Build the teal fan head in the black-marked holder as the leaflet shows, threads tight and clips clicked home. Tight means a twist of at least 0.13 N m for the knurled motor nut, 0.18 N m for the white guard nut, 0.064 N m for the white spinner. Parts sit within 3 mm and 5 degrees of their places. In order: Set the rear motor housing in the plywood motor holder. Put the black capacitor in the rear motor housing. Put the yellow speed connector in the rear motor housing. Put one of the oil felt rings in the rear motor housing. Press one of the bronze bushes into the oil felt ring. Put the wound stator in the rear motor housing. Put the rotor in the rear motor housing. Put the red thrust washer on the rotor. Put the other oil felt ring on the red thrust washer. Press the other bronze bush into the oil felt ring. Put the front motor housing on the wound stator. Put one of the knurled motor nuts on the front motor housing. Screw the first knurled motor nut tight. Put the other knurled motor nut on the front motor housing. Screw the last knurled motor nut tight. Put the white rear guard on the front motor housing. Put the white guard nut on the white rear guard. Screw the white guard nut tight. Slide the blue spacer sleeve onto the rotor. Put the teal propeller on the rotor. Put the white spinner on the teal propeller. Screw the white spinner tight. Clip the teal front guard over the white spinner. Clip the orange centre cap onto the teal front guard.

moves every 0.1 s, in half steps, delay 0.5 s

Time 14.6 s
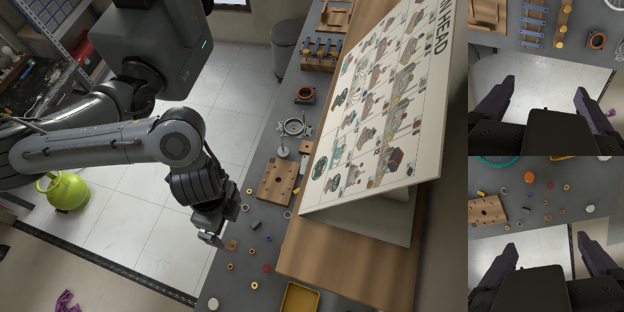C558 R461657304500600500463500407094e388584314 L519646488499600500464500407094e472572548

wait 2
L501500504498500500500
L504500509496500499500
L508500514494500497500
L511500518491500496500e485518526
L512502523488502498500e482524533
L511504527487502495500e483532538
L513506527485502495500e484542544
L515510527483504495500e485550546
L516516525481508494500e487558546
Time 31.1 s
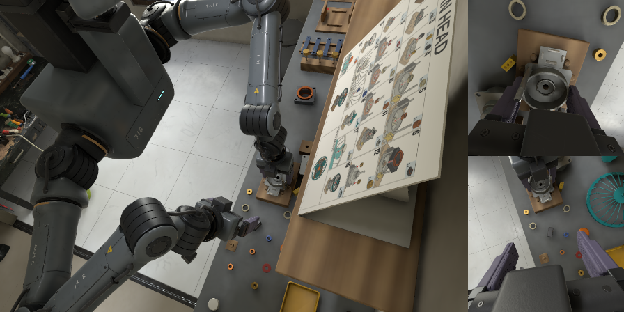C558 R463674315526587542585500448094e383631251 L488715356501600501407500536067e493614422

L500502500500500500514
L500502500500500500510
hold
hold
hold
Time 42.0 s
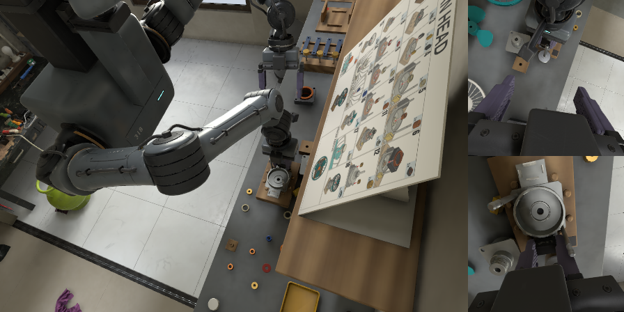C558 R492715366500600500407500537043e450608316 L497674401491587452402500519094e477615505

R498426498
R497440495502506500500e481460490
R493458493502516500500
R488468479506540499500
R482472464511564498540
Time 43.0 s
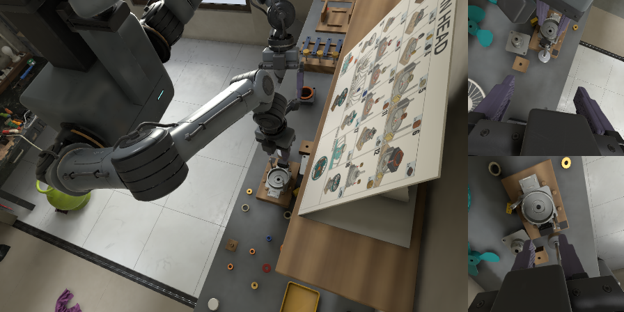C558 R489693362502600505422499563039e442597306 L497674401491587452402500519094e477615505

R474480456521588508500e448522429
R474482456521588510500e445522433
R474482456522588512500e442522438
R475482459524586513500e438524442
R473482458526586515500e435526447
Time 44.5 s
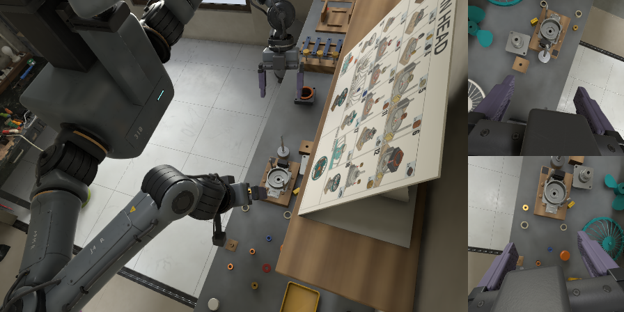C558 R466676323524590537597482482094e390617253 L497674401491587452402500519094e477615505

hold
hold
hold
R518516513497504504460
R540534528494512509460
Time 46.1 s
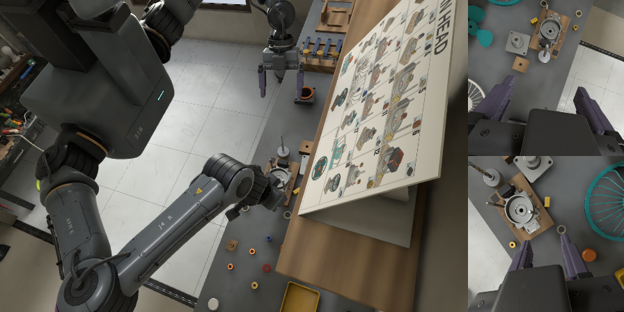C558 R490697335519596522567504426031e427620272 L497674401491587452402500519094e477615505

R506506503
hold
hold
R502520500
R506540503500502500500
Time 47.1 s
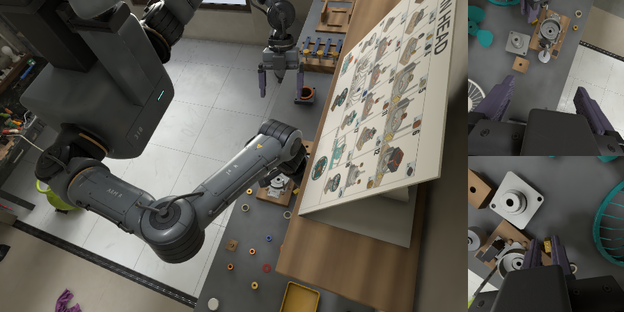C558 R505714347515599509553500415019e444627293 L497674401491587452402500519094e477615505

hold
hold
R500498500500502500481
hold
R500500500
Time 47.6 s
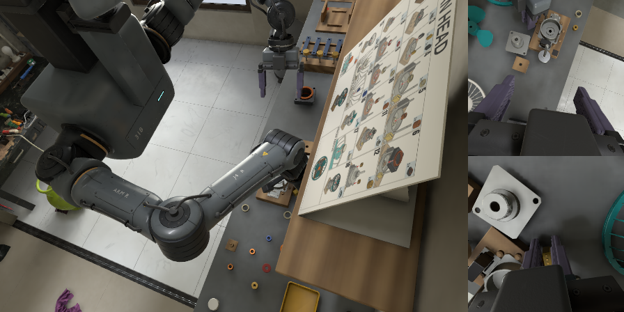C558 R506722347515599509552500415019e445630293 L497674401491587452402500519094e477615505

hold
hold
hold
hold
hold
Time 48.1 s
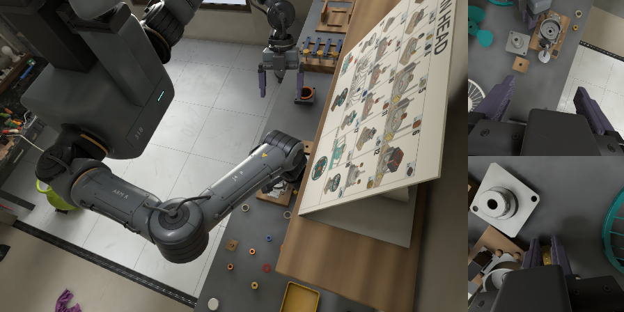C558 R506722347515599509551500414012e445630293 L497674401491587452402500519094e477615505

R502478500
R500456498
R494448487498506500500
R484450477496518499500
R464456455494538501500e477458471
R445468435492556501500e465442461
R431496432498566500500e456460451
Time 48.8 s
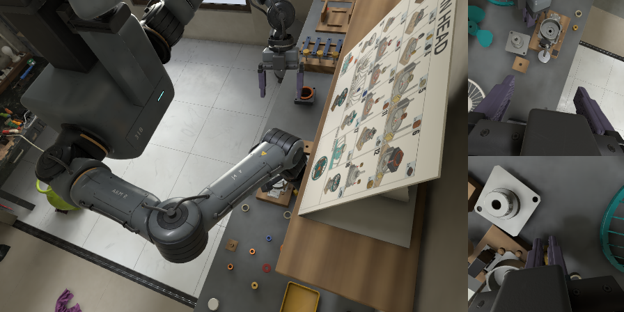C558 R506717347515599508551500414011e444628292 L497674401491587452402500519094e477615505

R423526443504568499500e455500445
R436544460506558499500e466528453
R456554474506542499500e478536467
R478552486504522499500
R491542494500506500500e498534491
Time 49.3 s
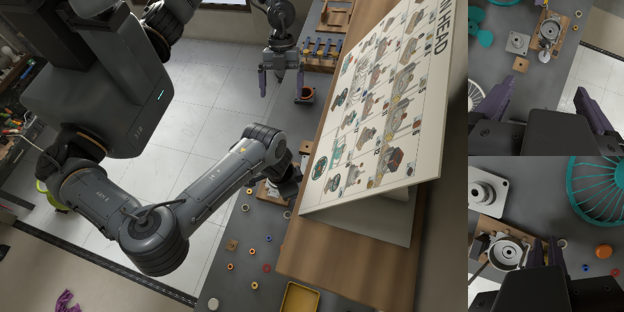C558 R494708334517599498513496401011e436617283 L497674401491587452402500519094e477615505

R498522498e502522498
Re502510500
hold
hold
R500500500500500500514
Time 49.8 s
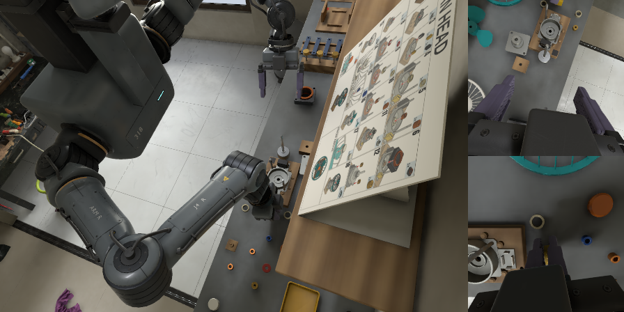C558 R483721327517599496480500402011e431626275 L497674401491587452402500519094e477615505

R500500500500500500509
hold
hold
R500496500
R500484500
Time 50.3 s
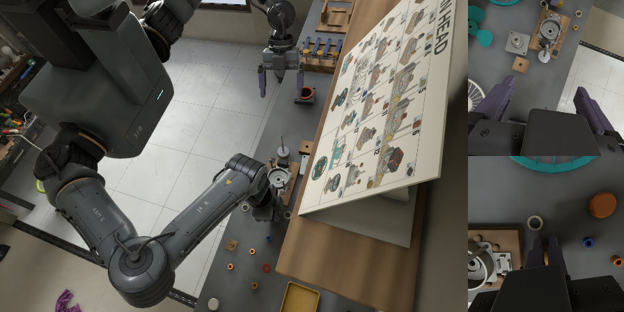C558 R483722327517598496480499402011e431627275 L497674401491587452402500519094e477615505

R500470500
R500466500
R500470500
R500482500
hold
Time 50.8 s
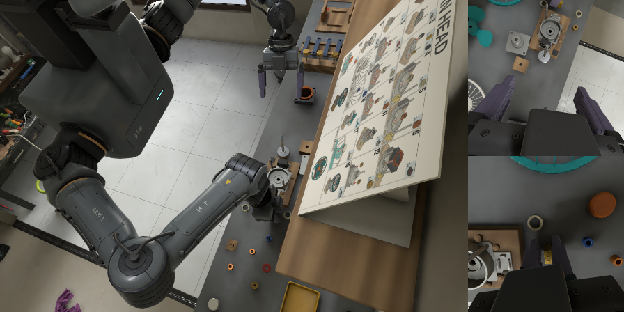C558 R483720327517598496480499402020e430626275 L497674401491587452402500519094e477615505

hold
hold
R498500502497480504518
R496498501495460505500e501488504
R494496501493442507500
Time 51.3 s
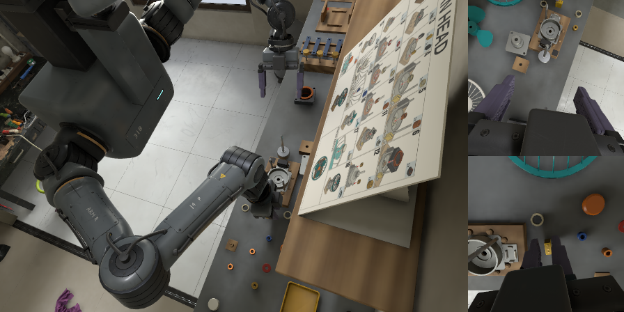C558 R483714327517598496480499402020e430623274 L497674401491587452402500519094e477615505

R491494502492426511500
R491494502492422511500e504476511
R491494502494420511500
R489494502494418511500
R491494502496420509500
R491494502498420510500
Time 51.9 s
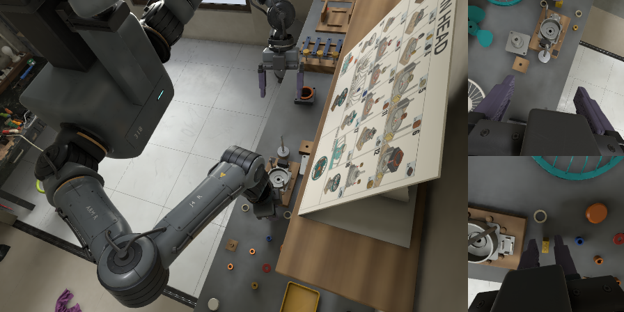C558 R482713327513599497515495401038e430620275 L497674401491587452402500519094e477615505

R490494500498424510500e504478511
R492496501499438506500
R494498501499456504500
R496498501501478504500
hold
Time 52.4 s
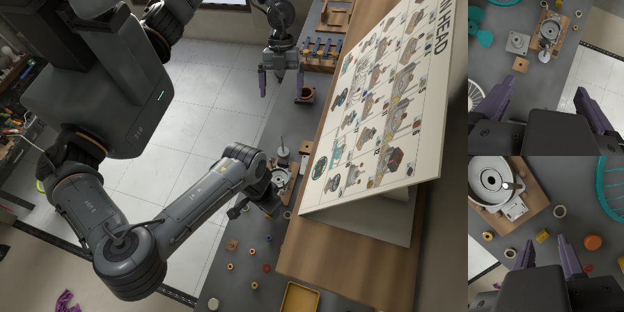C558 R479712327505600499581495441038e431615277 L497673401491587452402500519094e477615505

R502500498500500500500
hold
R500504500
R502524500500504500500
R504546499500508500500
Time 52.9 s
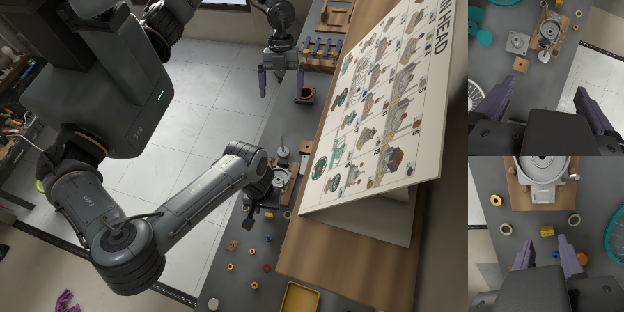C558 R478711328500600500598500480038e431612279 L497674401491587452402500519094e477615505

R504552499
R502544498
R502524498
R500508500
hold
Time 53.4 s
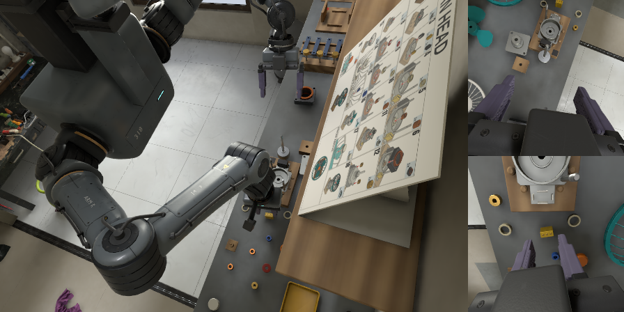C558 R478714327500600500598500478038e433616279 L497674401491587452402500519094e477615505

R500500500500500500462
hold
hold
hold
hold
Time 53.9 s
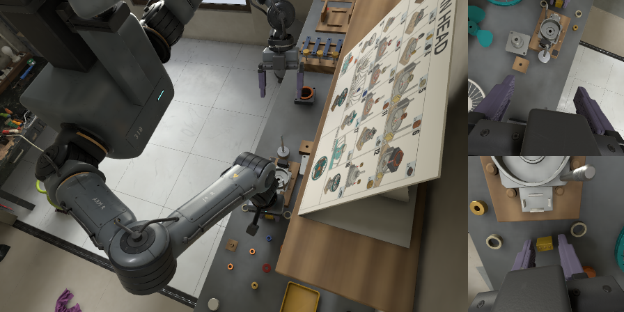C558 R479722327500600500597500477038e434620279 L497674401491587452402500519094e477615505

hold
hold
hold
R500478500e496478501
R502452502500502500500e492466501
R503430515500506500500e495460507
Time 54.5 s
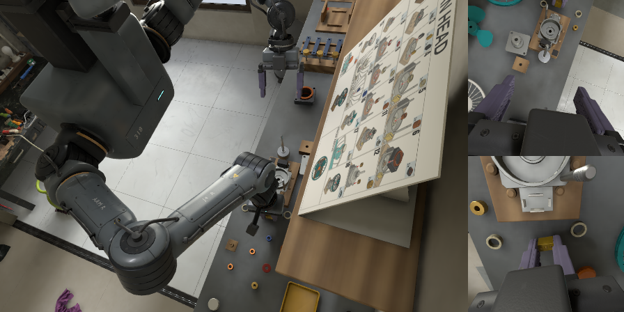C558 R479722327500600500597500477023e434620280 L497674401491587452402500519094e477615505

R506422532500510500500
R513432551500514500500
R517458564500516500500e525462551
R514498556500512500500e529478552
R509532538500508500500
R505542519
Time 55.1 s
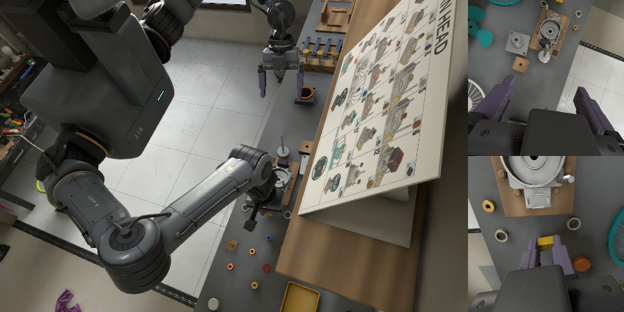C558 R479710330501600500596499474023e433611281 L497674401491587452402500519094e477615505

R499538504
R500522498
hold
hold
R500500500
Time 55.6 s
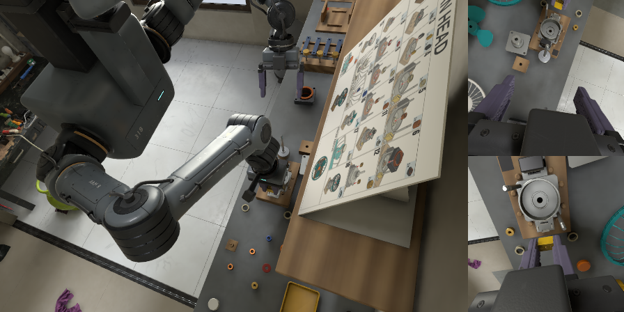C558 R483707343500600500593499463023e440609291 L497674401491587452402500519094e477615505

hold
R502506502
R504510503
hold
hold
hold
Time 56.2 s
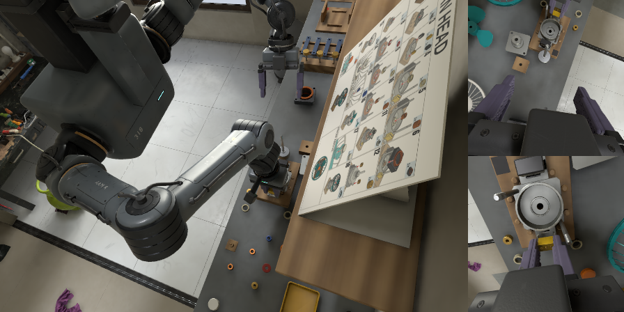C558 R483711343501600500593499463023e440611291 L497674401491587452402500519094e477615505

R500502502
R500506502
R500512500
R500516498
R500520500
R500522500
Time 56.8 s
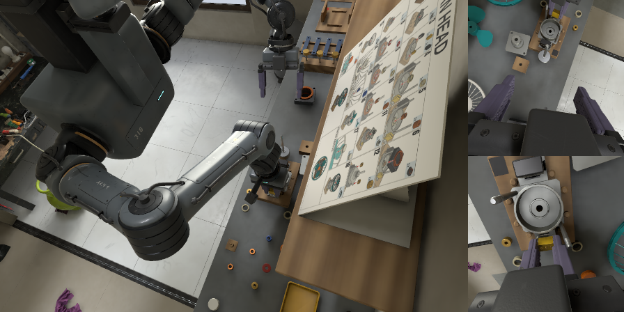C558 R483713343501600500593499463023e441612291 L497674401491587452402500519094e477615505

hold
hold
R498508500
R498504500
R498502500
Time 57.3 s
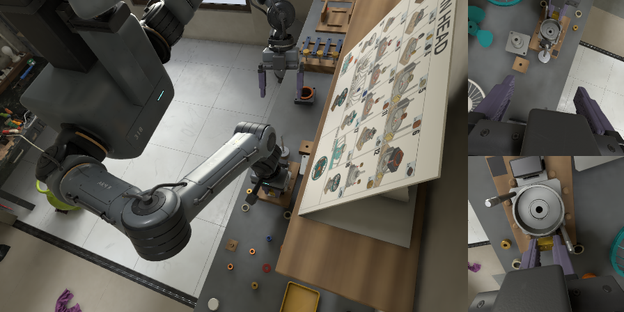C558 R483715343501600500593499463023e441614292 L497674401491587452402500519094e477615505

hold
hold
R500502500500500500515
R498502500500500500508
hold
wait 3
